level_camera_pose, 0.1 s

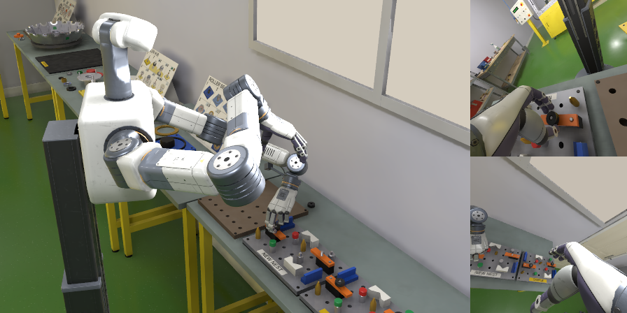R 114 672 1345, 0 100 0, 99 0 16, 96, tips 15 -12 123, 21 106 124, 4 106 125, -13 107 122, -28 104 102. L 132 1065 1609, -1 100 -2, 55 2 84, 31, tips 16 -23 125, 24 -70 126, 7 -69 125, -10 -43 57, -22 -42 52. Base. Camera 1126, 0 44 90, 100 1 0
R528668586500600500599500516096t500500500i500500500m500500500r500500500l500500500 L533766652499600498555502584031t500500500i500500500m500500500r500500500l500500500 B500500500

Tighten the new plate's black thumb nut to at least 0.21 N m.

R529668586 L533767653500600499511501599037t499502500i500496500m500497500r500502507l501502505
